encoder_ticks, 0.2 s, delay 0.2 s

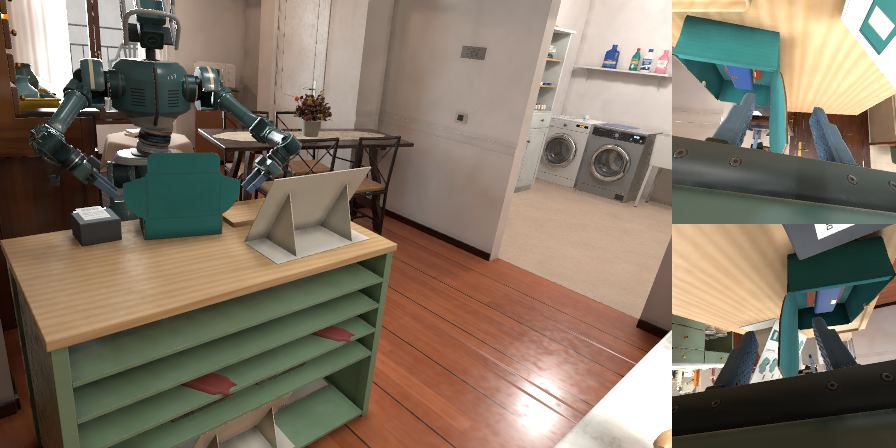R joints 49 29 -25 63 83 -90 -77, 584 -199 174, 9 72 -69, -100 4 -8, 60. L joints 60 31 -41 48 95 -89 -89, 601 221 172, 3 -72 -69, 100 -4 8, 60. Torso joints 453. Base. Camera 2098 -286 663, -81 47 -36, 47 88 10
2609,2373,1767,2767,2989,1023,1168,60,2734,2398,1587,2590,3131,1039,1034,60,453,0,0,2048

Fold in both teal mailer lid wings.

2603,2352,1757,2753,2976,1045,1161,36,2716,2381,1584,2599,3121,1068,1045,36,453,0,0,2048
